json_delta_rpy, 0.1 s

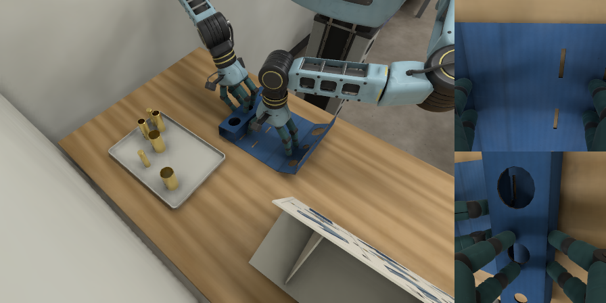R 409 -73 52, 0 45 -90, 0 -90 -45, 31, tips 18 -22 130, 19 25 130, -19 25 131, -19 -18 129. L 433 50 19, 0 8 -100, 1 -100 -8, 112, tips 19 66 131, 19 -66 131, -19 -66 131, -19 66 131. Base. Camera 840 243 594, -41 -38 -83, -63 77 -3

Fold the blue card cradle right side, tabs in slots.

{"right": {"position": {"x": -0.4, "y": 0.8, "z": -2.1}, "rotation": {"roll": -1.3, "pitch": 0.1, "yaw": -0.4}, "thumb": {"thumb_x": 0.2, "thumb_y": -1.0, "thumb_z": 0.0}}}
